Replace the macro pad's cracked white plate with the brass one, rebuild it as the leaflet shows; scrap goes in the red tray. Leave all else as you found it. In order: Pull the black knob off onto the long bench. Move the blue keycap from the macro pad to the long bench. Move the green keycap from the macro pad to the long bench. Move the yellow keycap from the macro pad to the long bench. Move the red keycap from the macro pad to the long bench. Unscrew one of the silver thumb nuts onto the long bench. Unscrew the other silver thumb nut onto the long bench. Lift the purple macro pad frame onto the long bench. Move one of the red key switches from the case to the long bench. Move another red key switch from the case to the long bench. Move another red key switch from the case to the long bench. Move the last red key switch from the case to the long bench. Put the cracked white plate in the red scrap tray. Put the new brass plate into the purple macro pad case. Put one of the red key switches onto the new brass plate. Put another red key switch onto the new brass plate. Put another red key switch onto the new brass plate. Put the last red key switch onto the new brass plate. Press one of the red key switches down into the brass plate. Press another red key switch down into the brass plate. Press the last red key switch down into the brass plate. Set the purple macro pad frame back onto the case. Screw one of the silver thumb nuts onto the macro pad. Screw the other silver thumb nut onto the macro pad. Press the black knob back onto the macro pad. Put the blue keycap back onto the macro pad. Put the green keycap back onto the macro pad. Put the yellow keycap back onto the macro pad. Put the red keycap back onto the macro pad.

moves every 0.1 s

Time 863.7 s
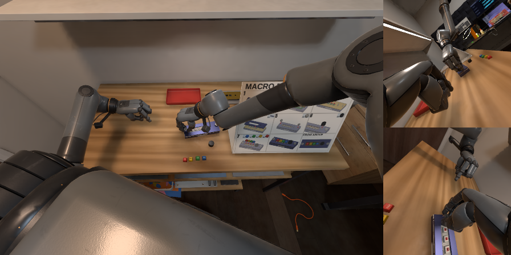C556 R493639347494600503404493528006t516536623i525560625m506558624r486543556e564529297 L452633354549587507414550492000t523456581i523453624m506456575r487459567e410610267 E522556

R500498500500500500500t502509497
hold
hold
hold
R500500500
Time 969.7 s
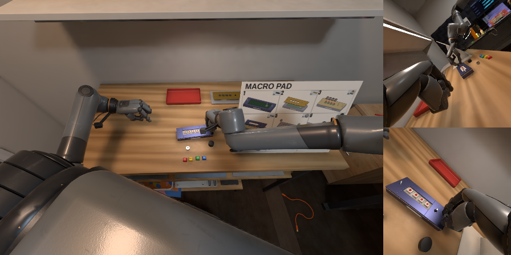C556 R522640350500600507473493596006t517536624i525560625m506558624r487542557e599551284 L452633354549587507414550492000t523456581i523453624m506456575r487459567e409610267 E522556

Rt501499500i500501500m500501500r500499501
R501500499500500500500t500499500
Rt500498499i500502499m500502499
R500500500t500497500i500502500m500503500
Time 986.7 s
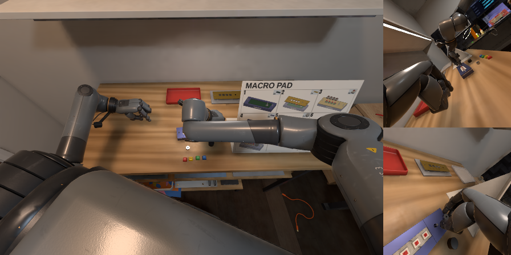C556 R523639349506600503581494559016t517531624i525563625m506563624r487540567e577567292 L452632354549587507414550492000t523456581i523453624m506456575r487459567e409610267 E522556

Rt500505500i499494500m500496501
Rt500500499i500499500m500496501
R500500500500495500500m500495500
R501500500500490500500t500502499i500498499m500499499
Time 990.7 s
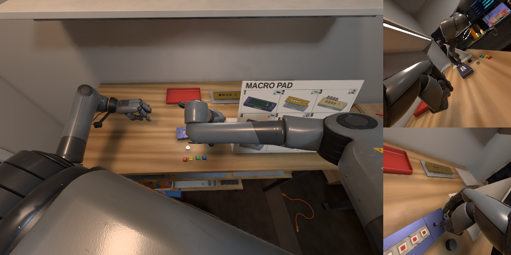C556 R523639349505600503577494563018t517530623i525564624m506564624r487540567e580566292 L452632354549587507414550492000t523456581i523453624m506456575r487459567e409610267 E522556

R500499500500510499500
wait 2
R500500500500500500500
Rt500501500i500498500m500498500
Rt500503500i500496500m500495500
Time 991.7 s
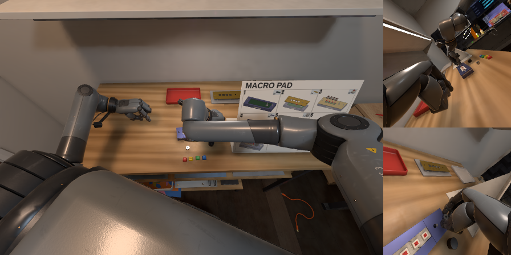C556 R523638349506600503581493559010t517533623i525561625m506558625r487540567e577567292 L452632354549587507414550492000t523456581i523453624m506456575r487459567e409610267 E522556

R500500499500499500500t500499500i500499500m500499500
R500501499500494500500t501503499i500497500m500498499r500500499
R500501500500488500500t501506498i500495499m500497498r500500497
R500500500500481500500t500503499i500497499m500498499
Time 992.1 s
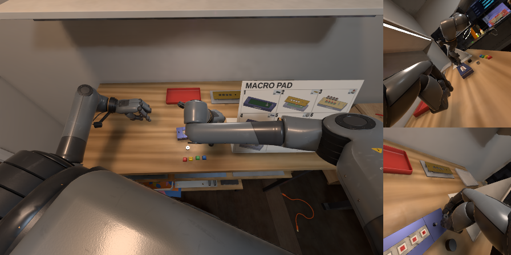C556 R523639349506600504573493568008t517534623i525561625m506557625r487540565e579566292 L452632354549587507414550492000t523456581i523453624m506456575r487459567e409610267 E522556

R500500499500475500500t500503499i500497499m500498499r500500497e519487496
R500500499500472500500t500504499i500497499m500498499r500500497e521485494
R501499499500472501500i500496499r500500497e522486493
R501499499500472501500t500505499r500500497e521487492
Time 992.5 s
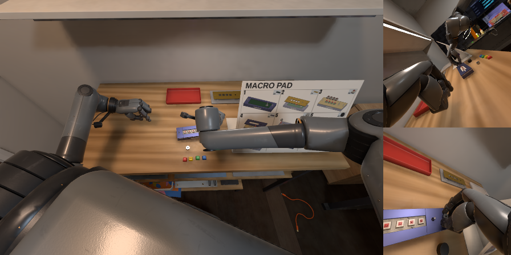C556 R523639349504600505544493589007t517535623i525561625m506556624r487540562e588560289 L452632354549587507414550492000t523456581i523453624m506456575r487459567e409610267 E522556

R501500499500472500500t500506498i500495499m500498499r500500497e520488491
R501500499500472500500t500506498m500497499e518488491
R501500499500472501500i500494498m500497498r500501498e518488490
R501500500500472501500r500501498
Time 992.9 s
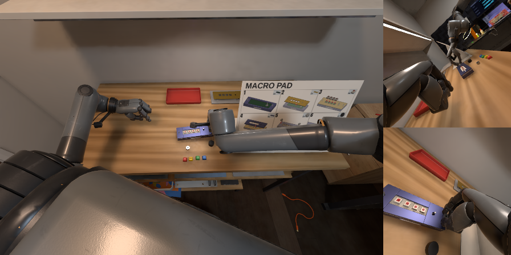C556 R523639349501600507499493600006t518535623i525561625m506556624r487541558e595555286 L452633354549587507414550492000t523456581i523453624m506456575r487459567e409610267 E522556

R501500500500473500500
R501499500500478500500t499506498r500501499
R501499501499485501500t500505499i500496499m500498500
R501500501499492501500t500502500i500499500m500499500
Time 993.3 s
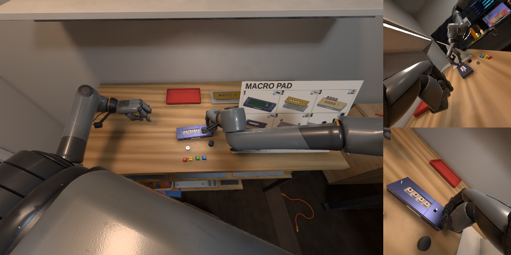C556 R523639350499600506470494595007t517535623i525560624m506556624r487542557e600552283 L452633354549587507414550492000t523456581i523453624m506456575r487459567e409610267 E522556

R501499500500497500500t500499500i500501500m500501500r500499501
Rt500499500i500501500
R500500500t500498500i500502500m500502500
Rt500497500i500502500m500503500
Ri500502500
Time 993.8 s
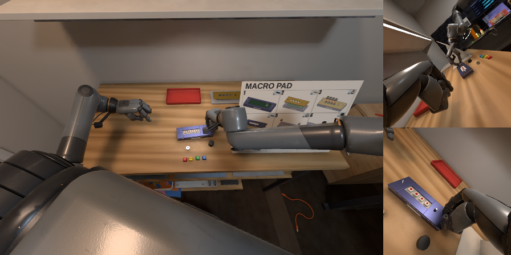C556 R523639350499600506469494595011t517533623i525563625m506558624r487541558e600552283 L452633354549587507414550492000t523456581i523453624m506456575r487459567e409610267 E522556

R500500500t500499500m500502500
Rt500499500m500504500r500500504
Rr500499506
R500500500500501500500
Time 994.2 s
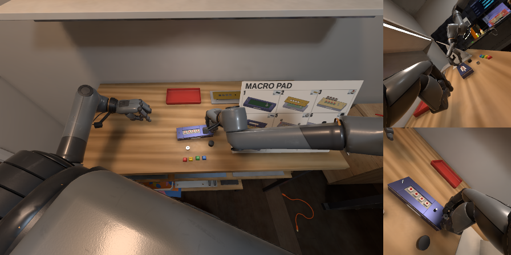C556 R523639350499600506469494595016t517531623i525564625m506562624r487540562e600552283 L452633354549587507414550492000t523456581i523453624m506456575r487459567e409610267 E522556

R500500500500507500500m500502501r500500505
R500500499500515500500t499499501e494505504
R499500499500523500500e491508506
R499500500500530500500t500499500r500500501e486512509
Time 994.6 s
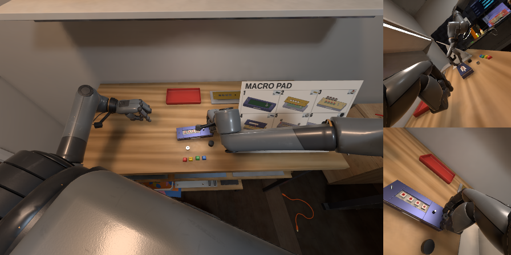C556 R523639350500600506495494600018t517530624i525564625m506564625r487540566e598553284 L452633354549587507414550492000t523456581i523453624m506456575r487459567e409610267 E522556

R499500500500533500500e482515510
R499500500500534500500e479514511
R499500501500534499500e476514511
R499500501500534499500e474516511
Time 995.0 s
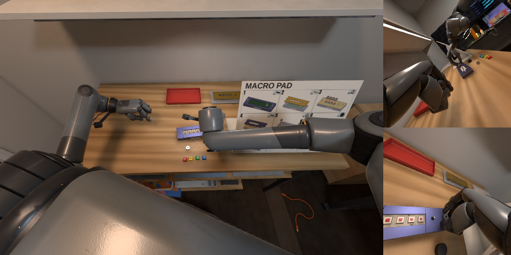C556 R523639349503600505543494590018t517530623i525564625m506564625r487540566e589560289 L452633354549587507414550492000t523456581i523453624m506456575r487459567e409610267 E522556

R499500501500534499500e474515509
R500501500500533499500e475516508
R500500500500527499500e479512505
R499500500500520500500e484509503
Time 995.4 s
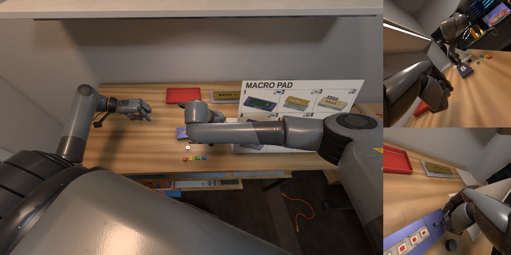C556 R523639349505600503577494563018t517530623i525564625m506564625r487540566e580566292 L452632354549587507414550492000t523456581i523453624m506456575r487459567e409610267 E522556

R500499500500511500500
hold
hold
R500500500
Rt500502500i500497500m500497500
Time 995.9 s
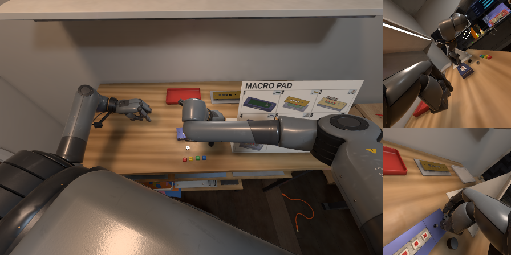C556 R523639349506600503581494559018t517530623i525564625m506564625r487540566e577567292 L452633354549587507414550492000t523456581i523453624m506456575r487459567e409610267 E522556

Rt500504500i499494500m500494500
Rt500504500
Rt500504500i499494500m500494500
Rt500499500i500499499m500494499
R500500500t500501500i500497499m500499499
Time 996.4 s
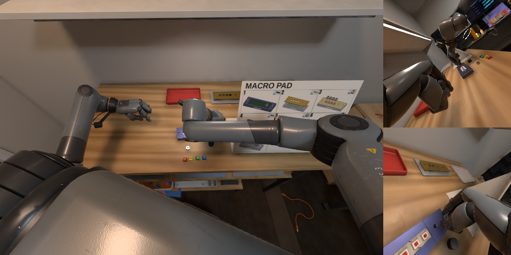C556 R523639349506600503581494559010t517532624i525559625m506558625r487540566e577567292 L452633354549587507414550492000t523456581i523453624m506456575r487459567e409610267 E522556

Rt500506498i500496498m500498498r500500499
Rt501509498i500495499r500500497
R500500500500499500500m500497499
R500500500500494500500r500500497
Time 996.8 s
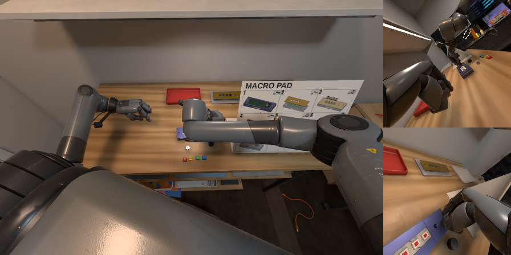C556 R523639349506600503580494560008t517533623i525559625m506557625r487540564e577567292 L452633354549587507414550492000t523456581i523453624m506456575r487459567e409610267 E522556

R500499500500488500500r500500497
R500499500500481500500i500495498
R501499499500475500500m500497498r500500497
R501499499500472500500r500500497e522485494
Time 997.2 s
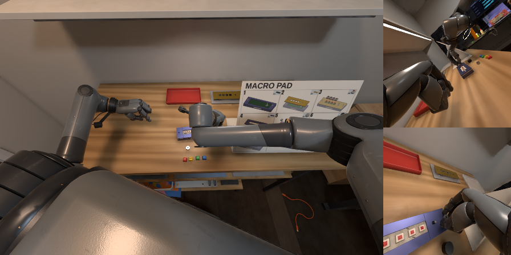C556 R523639349505600504558494581007t518534624i525559625m506556624r487540560e583564291 L452633354549587507414550492000t523456581i523453624m506456575r487459567e409610267 E522556

R501499499500472500500t500508497i500494498e521484494
R501499499500472501500t499509497m500497499r500501498e521486492
R501499499500472501500t499509497r500501498e521488491
R501499499500472500500e520488490
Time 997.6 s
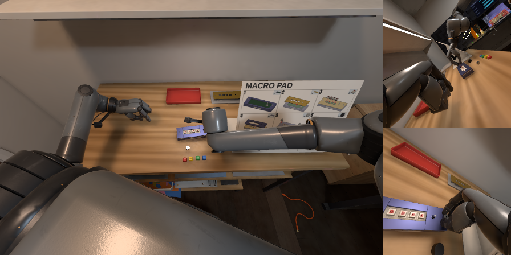C556 R523639349503600506525494597007t518534623i525558625m506556624r487541558e592558288 L452632354549587507414550492000t523456581i523453624m506456575r487459567e409610267 E522556

R502499499500472500500i499493498r500501499e518488490
R502500500500472501500e516487491
R502500500500473501500e514487492
R502499501500478500500
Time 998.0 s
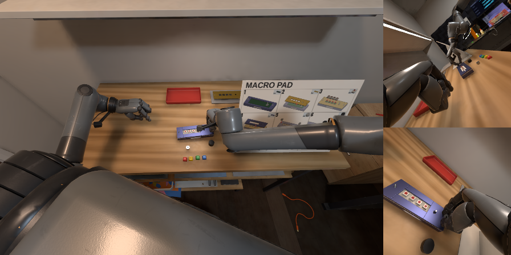C556 R523638350500600506480494598006t518534623i525558625m506556624r487542557e598552284 L452632354549587507414550492000t523456581i523453624m506456575r487459567e409610267 E522556

R501500501500484500500t499506498i500495498m500498499r500501500
R501500501500491500500t500502500i500498500m500499500
Rt500499500i500501500m500501500r500499500
Rt500499500i500502500m500502500r500499500
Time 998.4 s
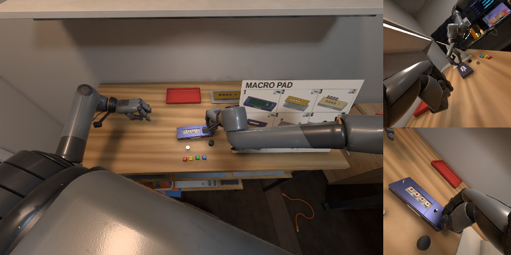C556 R523638350499600506469494595009t518533624i525559625m506557624r487542557e600551283 L452632354549587507414550492000t523456581i523453624m506456575r487459567e409610267 E522556

Rt500499500i500502500m500503500
Rt500498500i500503500m500503500
Rt500497500i500503500m500503500
hold
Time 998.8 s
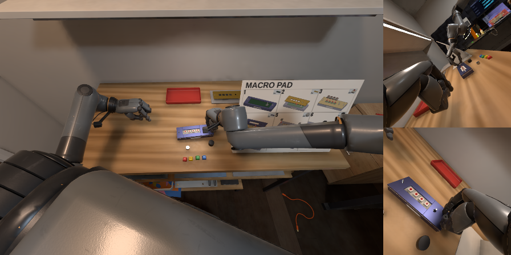C556 R523638350499600506469494595015t518530623i525562625m506560624r487542557e600550283 L452632354549587507414550492000t523456581i523453624m506456575r487459567e409610267 E522556

Ri500503500m500504500r500500502
Rt499500500i500502500r500499505
R500500500500501500500i500501500r500500506
R500500499500507500500r500499506
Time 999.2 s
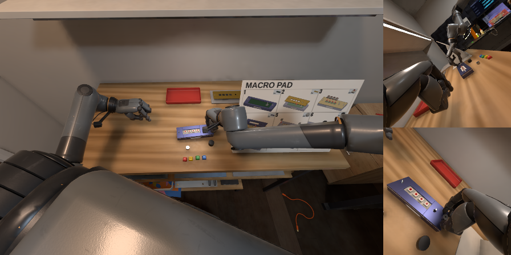C556 R523638350499600506470494595018t517529623i525565625m506563624r487541561e600551283 L452632354549587507414550492000t523456581i523453624m506456575r487459567e409610267 E522556

R500499499500514500500r500499505
R500500500500523500500
R500500501500530500500r500500502e485512509
R499500500500533500500e481512511
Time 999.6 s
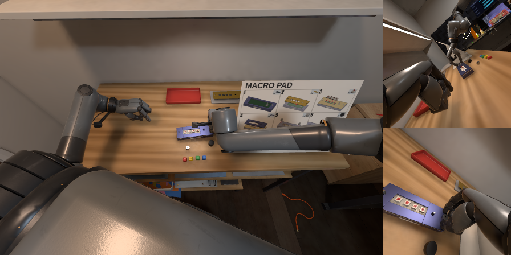C556 R523639350501600506507494600018t517530623i525564625m506564624r487540566e596556285 L452632354549587507414550492000t523456581i523453624m506456575r487459567e409610267 E522556

R499500500500534500500e479513511
R499500500500534499500e477515511
R499500501500534499500e475515511
R499500501500534499500e474516509
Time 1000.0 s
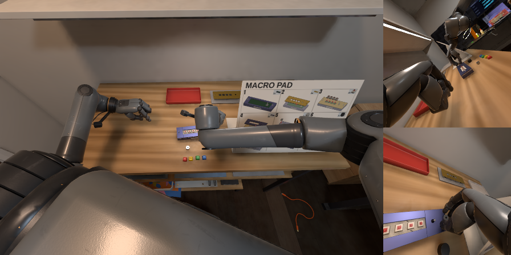C556 R524638349504600505554494584018t517530623i525564625m506564624r487540566e587561290 L452632354549587507414550492000t523456581i523453624m506456575r487459567e409610267 E522556

R499500501500533499500e474515508
R500500500500527499500e478512506
R500500500500520499500e484509503
R500500500500511500500
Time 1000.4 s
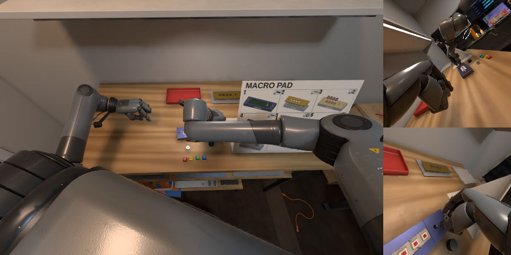C556 R524639349506600503580494559018t517530624i525564625m506564624r487540566e578567292 L452632354549587507414550492000t523456581i523453624m506456575r487459567e409610267 E522556

hold
R500500500
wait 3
R500500499
R500500498t500503500i500496499m500498500
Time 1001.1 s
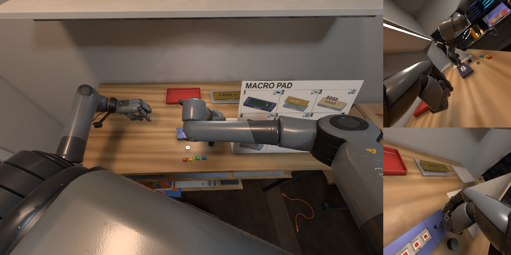C556 R524639349506600503581494559018t517530624i525564625m506564624r487540566e577567292 L452632354549587507414550492000t523456581i523453624m506456575r487459567e409610267 E522556

Rt500505500i499494499m500496500
Rm500496500
Rt500505500i500496500m500496500
Rt500499500i500501500m500495500
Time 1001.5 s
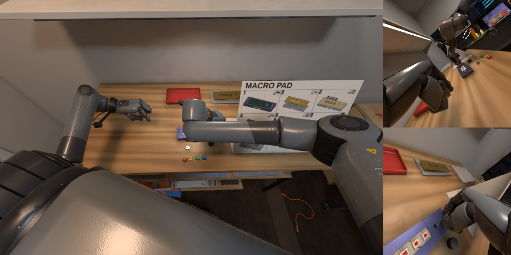C556 R524639349506600503581494559011t517533624i525560624m506560624r487540566e578567292 L452632354549587507414550492000t523456581i523453624m506456575r487459567e409610267 E522556

hold
Rt500504499i500499500m500500499
Rt501510498i500496500m500499499r500500499
R499500499500499500500r500500497
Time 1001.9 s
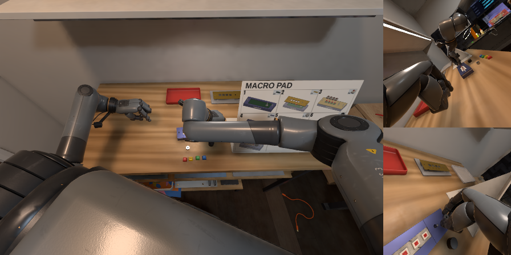C556 R523639349505600503581494559009t517533624i525559625m506559624r487540566e577567292 L452632354549587507414550492000t523456581i523453624m506456575r487459567e409610267 E522556

R500499499500494500500t501507498i500497499
R501500500500488500500t500506498i500496498r500500497
R501500500500481500500t500507498m500496498r500500497
R501499499500475500500e519487496
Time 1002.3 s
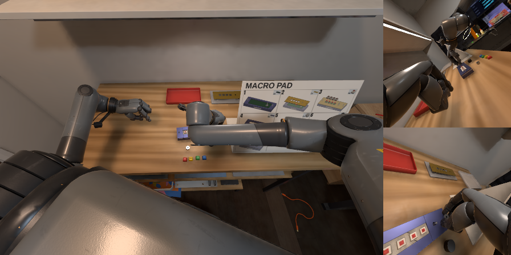C556 R523639349505600504566494575008t517534624i525559624m506558624r487540562e581566291 L452632354549587507414550492000t523456581i523453624m506456575r487459567e409610267 E522556

R501499499500472500500t501509497i500496499r500500497e522484494
R501499499500472500500t501510497i500495499r500500497e521485493
R501499499500472501500t501511497e521487492
R501499499500472501500t500510497i500494498m500496498r500501498e521487491
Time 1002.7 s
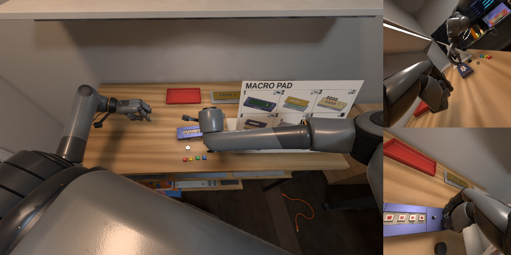C556 R523639349503600505535494593007t517535623i525560625m506558624r487540559e590560288 L452633354549587507414550492000t523456581i523453624m506456575r487459567e409610267 E522556

R501499499500472500500r500501498e520488490
R501499499500471500500e518488490
R501499499500471501500e517487490
R502499500500473501500r500501499e515487491
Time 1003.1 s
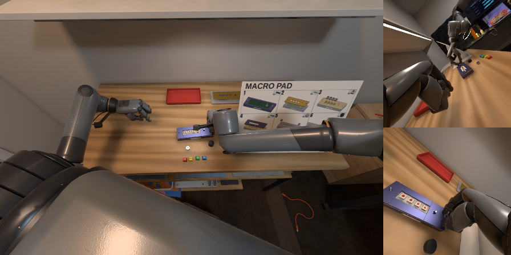C556 R523639349500600506489494599007t517535623i525560625m506558624r487541557e597555285 L452633354549587507414550492000t523456581i523453624m506456575r487459567e409610267 E522556

R502499500500478500500e510490494
R501499501500484500500t501507498i500495498m500497499e506492496
R501499501500491501500t500502500i500498500m500499500
Rt500499500i500501500m500501500r500499501
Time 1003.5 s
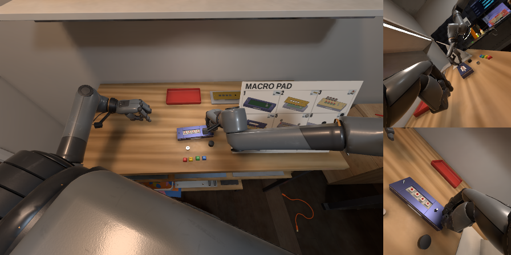C556 R523639349499600506469494595008t517535624i525560625m506558624r486542557e600552283 L452633354549587507414550492000t523456581i523453624m506456575r487459567e409610267 E522556

Rt500499500i500501500m500502500
Rt500498500i500502500m500502500
Rt500498500i500502500m500503500
Rt500497500i500503500m500503500
hold
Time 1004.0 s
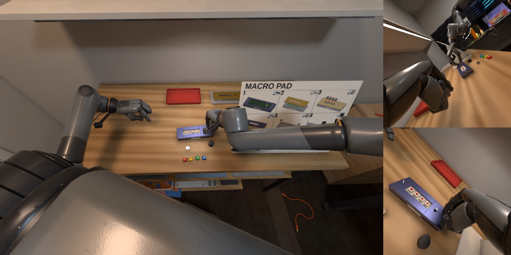C556 R523639349499600506469494595014t517532624i525563625m506562624r487541557e600552283 L452633354549587507414550492000t523456581i523453624m506456575r487459567e409610267 E522556

Ri500501500m500502500r500499504
Rt500499500r500499505
R500500500500501500500r500499506
R500500499500507500500r500500505
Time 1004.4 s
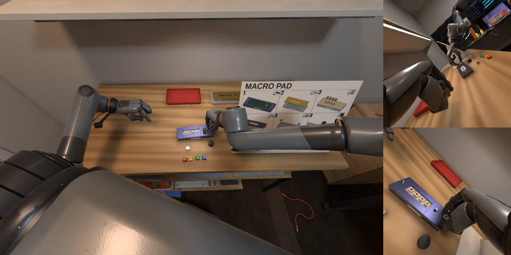C556 R523639349499600506469494595017t517530624i525564625m506563624r487540561e600552283 L452633354549587507414550492000t523456581i523453624m506456575r487459567e409610267 E522556

R500500499500514500500r500500504
R499500500500523500500e490510507
R499500500500530499500e485512510
R499500500500533499500r500500501e481514511
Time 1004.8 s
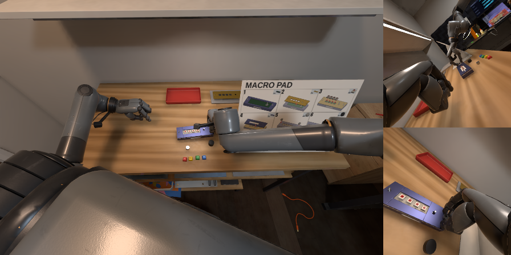C556 R523638349500600506501494600017t517530624i525564625m506563624r487540566e597555285 L452632354549587507414550492000t523456581i523453624m506456575r487459567e409610267 E522556

R499500501500534500500e478514511
R499500501500534500500e476514511
R500500500500534499500e475516511
R500500500500534499500e474516510
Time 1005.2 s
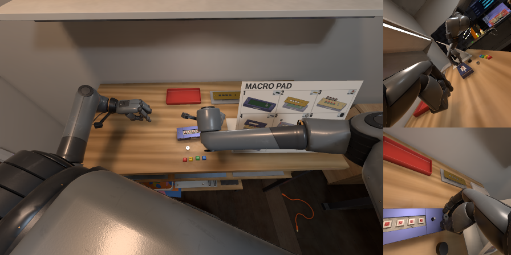C556 R523639349503600505543494590017t517530624i525564625m506563624r487540567e587562289 L452633354549587507414550492000t523456581i523453624m506456575r487459567e409610267 E522556

R499500501500533499500e474516508
R499500501500527499500e477512506
R499500500500520499500
R500500500500511500500
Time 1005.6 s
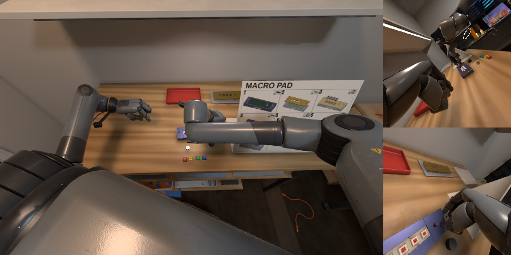C556 R524638348505600503579494561017t517530624i525564625m506564624r487540567e578567292 L452632354549587507414550492000t523456581i523453624m506456575r487459567e409610267 E522556

hold
hold
hold
Rt500505500i499494500m500496501
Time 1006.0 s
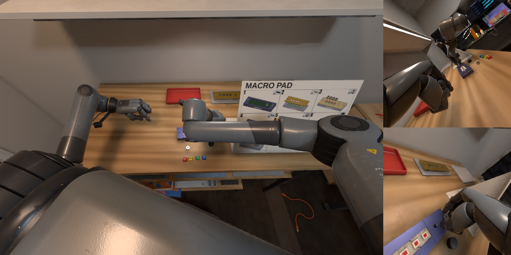C556 R524639348505600503581494558017t517530624i525564625m506563624r487540567e578567292 L452632354549587507414550492000t523456581i523453624m506456575r487459567e409610267 E522556

hold
Rt500505500i499494500m500495500
Rt501500500i500498500m500494500
R500500499500497500500i500499499m500494499
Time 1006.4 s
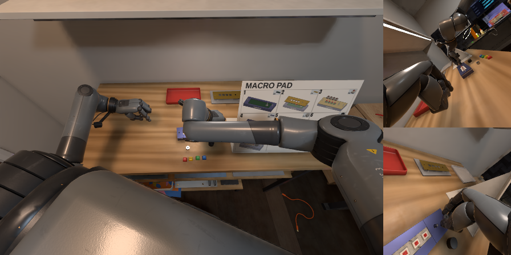C556 R524639348505600503581494559010t517533624i525560626m506558625r487540567e578567292 L452632354549587507414550492000t523456581i523453624m506456575r487459567e409610267 E522556

R500500499500491500500t501504499i500496499m500499499
R499500499500484500500t500508498i499494498m500499498r500500499
R499500499500477500500t500511497i499493498m500498498r500500497
R500500499500473500500t500509497e520486495
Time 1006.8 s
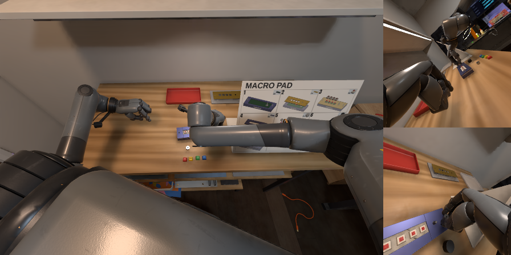C556 R523639349505600504562494578007t517535623i525559625m506558624r487540565e582565291 L452632354549587507414550492000t523456581i523453624m506456575r487459567e409610267 E522556

R501500499500472500500t500507498r500500497e521484494
R501500499500472500500t500508498i499493498m500496499r500500497e521486493
R501500499500472500500t500509498r500500497e521488491
R501499499500472501500t500510497i499492498m500496498r500500497e520488490
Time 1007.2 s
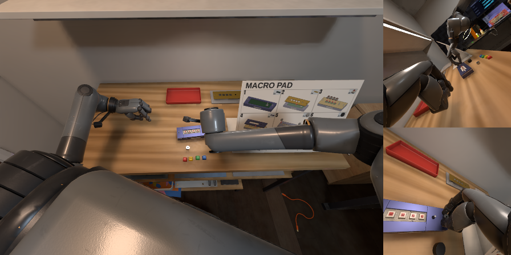C556 R523638349503600506530493595007t517535624i525559625m506557625r487540562e591559288 L452632354549587507414550492000t523456581i523453624m506456575r487459567e409610267 E522556

R501500499500472501500r500500497e519487490
R501500499500472500500e517488491
R501500500500472500500r500501497e515488491
R501500500500475501500
